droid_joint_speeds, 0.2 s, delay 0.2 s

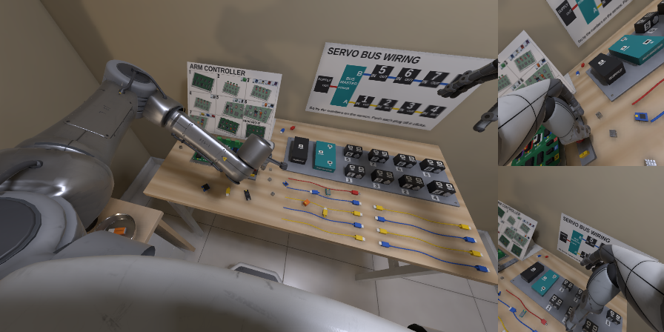R joints 55 94 -44 97 -71 58 -166, 584 -367 389, -5 29 -95, 99 17 0, 104, tips 9 -10 133, 25 112 135, 6 113 135, -11 113 131. L joints 74 42 -107 123 21 -75 115, 556 61 66, 3 2 -100, -100 6 -3, 13, tips 15 -30 134, 16 -71 135, 7 -48 80, -11 -43 72. Torso joints 760. Base. Head 14 54. Camera 126 16 648, 56 15 -82, 25 -97 0

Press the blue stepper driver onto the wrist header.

[0.00, 0.00, 0.00, 0.00, 0.00, 0.00, 0.00, 0.00, 0.000, 0.000, 0.000, 0.000, 0.000, 0.000, 0.000, 0.000, 0.000, 0.000, 0.000, 0.000, 0.06, -0.13, -0.05, -0.10, -0.13, 0.56, -0.54, 0.87, 0.000, 0.000, 0.000, 0.000, 0.000, 0.000, 0.000, 0.000, 0.000, 0.000, 0.000, 0.000, 0.001, 0.000, 0.000, 0.00, 0.00, 0.00]
